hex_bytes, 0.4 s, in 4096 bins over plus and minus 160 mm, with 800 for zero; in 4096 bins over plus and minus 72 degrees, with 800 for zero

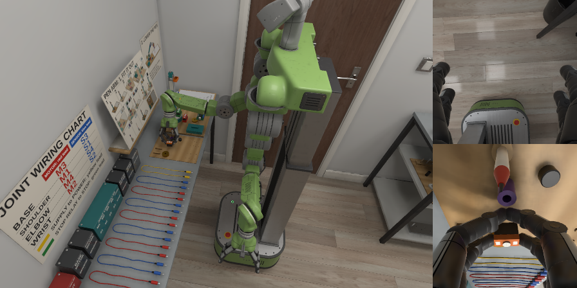R -229 1051 1063, -2 94 -34, 100 0 -7, 0, tips 18 -3 146, 18 7 146, -18 22 146, -18 -19 146. L 132 1060 396, -8 94 -34, -97 0 24, 126, tips 18 74 147, 18 -74 147, -18 -74 147, -18 74 147. Base. Camera 1082, 3 71 71, 100 -4 0

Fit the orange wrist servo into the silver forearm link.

8397F745688A7EE91CFF9800800800800800800800800800800800800801804802800800800000800800800800800800800800800800800800800800800
